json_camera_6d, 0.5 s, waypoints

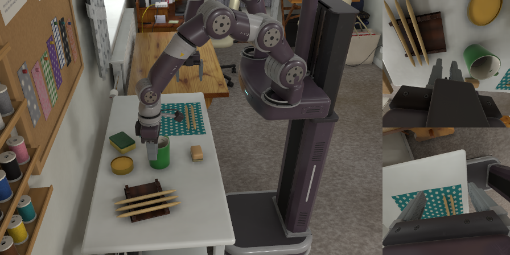R -9 -225 1630, 1 83 56, 100 -5 5, 94. L -123 83 1148, 1 83 55, 3 -55 83, 20. Base. Camera 833, -1 -83 -56
{"right": {"position": [-0.009, -0.225, 1.630], "rotation": [-0.066, -0.556, 0.828, 0.998, -0.049, 0.047], "gripper": 0.094}, "left": {"position": [-0.123, 0.083, 1.148], "rotation": [-0.999, -0.013, 0.030, 0.032, -0.554, 0.832], "gripper": 0.020}, "base": [0.000, 0.000, 0.000]}

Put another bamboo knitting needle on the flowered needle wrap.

{"right": {"position": [-0.009, -0.225, 1.630], "rotation": [-0.066, -0.557, 0.828, 0.998, -0.050, 0.046], "gripper": 0.094}, "left": {"position": [-0.143, 0.181, 1.112], "rotation": [-0.959, 0.158, -0.234, -0.282, -0.523, 0.804], "gripper": 0.020}, "base": [0.000, 0.000, 0.000]}
